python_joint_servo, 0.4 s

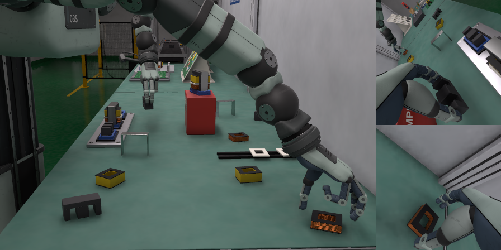R joints 90 12 40 54 29 7 -26, 672 -190 35, 0 0 -100, 99 -14 0, 70, tips 13 -2 105, 20 81 105, 5 81 106, -8 34 56. L joints 151 51 -68 138 -35 -16 -141, 174 332 103, 0 -1 -100, -45 90 -1, 60, tips 12 -1 106, 20 -73 106, 5 -74 105, -9 -36 47. Torso joints 840. Base. Camera 568 -831 342, -21 94 -26, 98 22 1
right.servo_j([1.572, 0.211, 0.692, 0.946, 0.501, 0.114, -0.446])
right.gripper.move(0.070)
right.move_thumb(0.013, -0.002, 0.105)
right.move_index(0.020, 0.081, 0.105)
right.move_middle(0.005, 0.081, 0.106)
right.move_ring(-0.008, 0.034, 0.056)
left.servo_j([2.630, 0.885, -1.181, 2.407, -0.607, -0.285, -2.469])
left.gripper.move(0.060)
left.move_thumb(0.012, -0.001, 0.106)
left.move_index(0.020, -0.073, 0.106)
left.move_middle(0.005, -0.074, 0.105)
left.move_ring(-0.009, -0.036, 0.047)
torso.move(0.840)
base.move(0.000, 0.000, 0.000)

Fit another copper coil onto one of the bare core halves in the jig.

right.servo_j([1.570, 0.212, 0.691, 0.944, 0.499, 0.113, -0.447])
right.move_thumb(0.013, -0.003, 0.105)
right.move_index(0.020, 0.081, 0.106)
left.servo_j([2.587, 0.981, -1.528, 2.192, -0.753, -0.570, -2.748])
left.gripper.move(0.045)
left.move_thumb(0.014, -0.022, 0.106)
left.move_index(0.019, -0.060, 0.105)
left.move_middle(0.005, -0.065, 0.104)
